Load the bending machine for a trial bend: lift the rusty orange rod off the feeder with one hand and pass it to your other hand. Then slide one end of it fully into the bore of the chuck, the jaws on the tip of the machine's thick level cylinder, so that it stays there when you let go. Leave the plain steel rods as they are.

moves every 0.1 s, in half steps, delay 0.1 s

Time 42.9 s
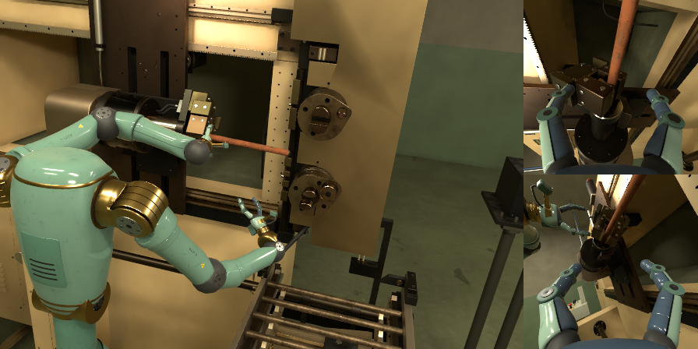C523 R502648549450438561559527576060t500464596i500536596e480666477 L472608563512512599504599487075t500543596i500458597e405589527

hold
L500498498
hold
hold
hold
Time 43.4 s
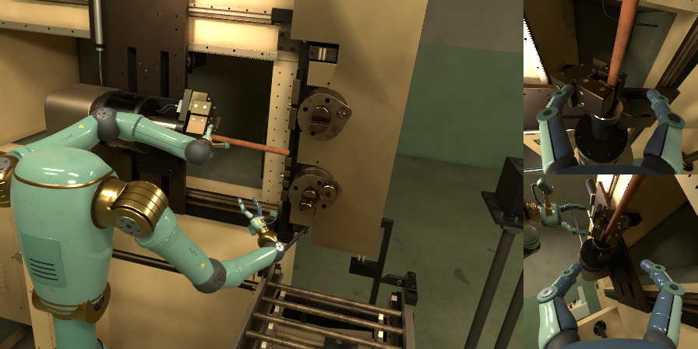C523 R502648549450438561559527576060t500464596i500536596e480666477 L472608563512512599504599487075t500543596i500458597e405590526

hold
hold
hold
hold
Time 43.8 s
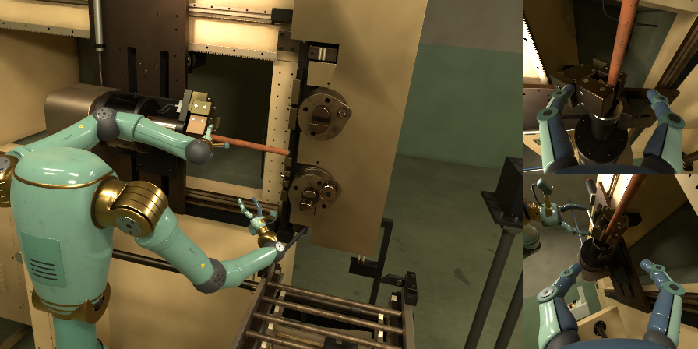C523 R502648549450438561559527576060t500464596i500536596e480666477 L472608563512512599504599487075t500543596i500458597e405590526

hold
hold
hold
hold
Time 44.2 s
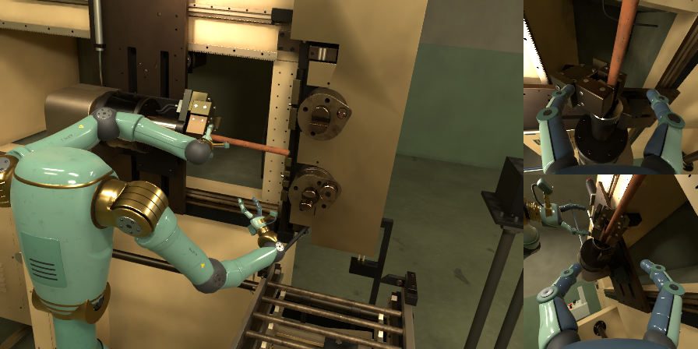C523 R502648549450438561559527576060t500464596i500536596e480666477 L472608563512512599504599487075t500543596i500458597e405590526

done
